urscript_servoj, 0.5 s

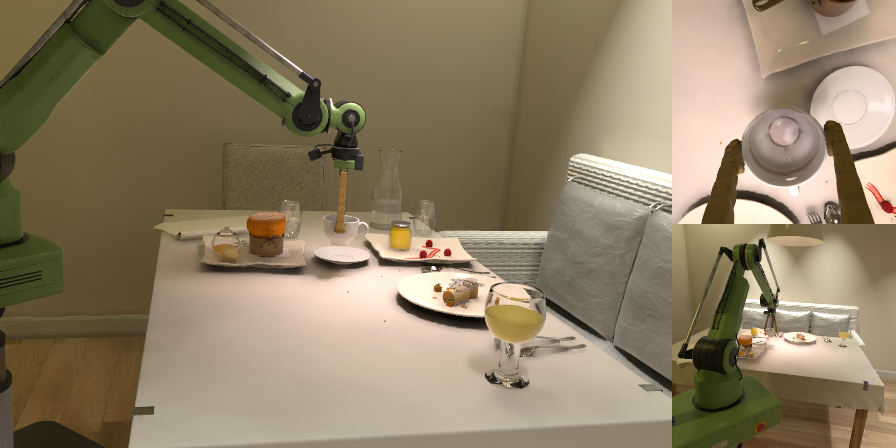R joints 47 40 122 1 90 11, 600 -594 128, -1 1 -100, 85 53 0, 91. Torso joints 180. Camera -790 -1472 499, 82 53 -22, 55 -83 6
servoj([0.8217, 0.7036, 2.1330, 0.0095, 1.5686, 0.1930])
rq_move(14)
set_torso([0.180])

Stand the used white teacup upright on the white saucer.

servoj([0.7245, 0.7652, 2.1355, 0.0116, 1.5585, 0.2905])
rq_move(45)
